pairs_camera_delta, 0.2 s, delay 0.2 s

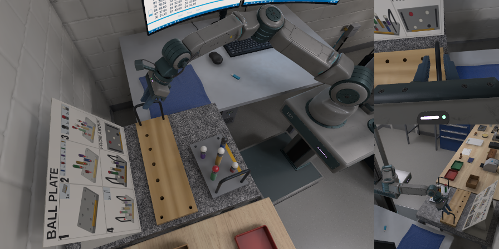R -154 -81 736, -55 59 59, -31 -80 51, 26. Camera 1643, -2 -53 -85

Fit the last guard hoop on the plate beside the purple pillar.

position x=-1 y=+5 z=+11 rotation rx=+0.0 ry=-0.1 rz=+0.2
